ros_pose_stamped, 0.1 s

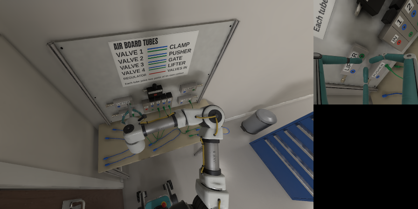R 687 20 243, 95 0 -31, -31 1 -95, 22, tips 0 -17 168, 15 9 168, -15 9 168. Base. Head -16 53. Camera 218 -26 866, 57 -17 -80, -28 -96 0
pose: {position: {x: 0.6874, y: 0.0197, z: 0.2435}, orientation: {x: -0.569, y: 0.575, z: -0.415, w: 0.417}}
gripper: {position: 0.0220}
thumb: {thumb_x: 0.0000, thumb_y: -0.0174, thumb_z: 0.1678}
index: {index_x: 0.0149, index_y: 0.0086, index_z: 0.1678}
middle: {middle_x: -0.0152, middle_y: 0.0088, middle_z: 0.1677}
base: {forward: 0.0000, left: 0.0000, turn_left: 0.000}
head: {pan: -0.287, tilt: 0.930}

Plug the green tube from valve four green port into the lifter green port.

pose: {position: {x: 0.6571, y: 0.0203, z: 0.2506}, orientation: {x: -0.584, y: 0.587, z: -0.398, w: 0.396}}
gripper: {position: 0.0227}
thumb: {thumb_x: 0.0000, thumb_y: -0.0177, thumb_z: 0.1680}
index: {index_x: 0.0153, index_y: 0.0089, index_z: 0.1681}
middle: {middle_x: -0.0156, middle_y: 0.0088, middle_z: 0.1676}
base: {forward: 0.0001, left: 0.0000, turn_left: 0.000}
head: {pan: -0.288, tilt: 0.931}
